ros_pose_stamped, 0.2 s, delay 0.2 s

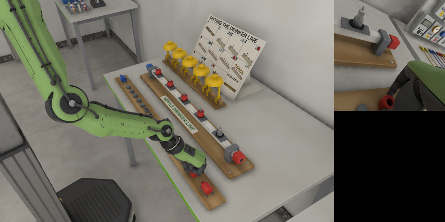R 355 -507 27, -1 0 -100, 63 -78 -1, 12, tips 16 28 124, 16 64 125, 6 44 68, -10 40 60. Base. Camera -48 -939 786, 45 63 -63, 78 -62 -7
pose: {position: {x: 0.3545, y: -0.5073, z: 0.0267}, orientation: {x: -0.943, y: -0.334, z: 0.003, w: 0.002}}
gripper: {position: 0.0115}
thumb: {thumb_x: 0.0156, thumb_y: 0.0275, thumb_z: 0.1243}
index: {index_x: 0.0157, index_y: 0.0644, index_z: 0.1254}
middle: {middle_x: 0.0065, middle_y: 0.0437, middle_z: 0.0683}
ring: {ring_x: -0.0099, ring_y: 0.0404, ring_z: 0.0601}
base: {forward: 0.0000, left: 0.0000, turn_left: 0.000}

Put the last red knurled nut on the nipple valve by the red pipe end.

pose: {position: {x: 0.3548, y: -0.5074, z: 0.0407}, orientation: {x: -0.947, y: -0.321, z: 0.003, w: 0.002}}
gripper: {position: 0.0000}
thumb: {thumb_x: 0.0162, thumb_y: 0.0412, thumb_z: 0.1209}
index: {index_x: 0.0170, index_y: 0.0511, index_z: 0.1214}
middle: {middle_x: 0.0065, middle_y: 0.0437, middle_z: 0.0640}
ring: {ring_x: -0.0099, ring_y: 0.0414, ring_z: 0.0571}
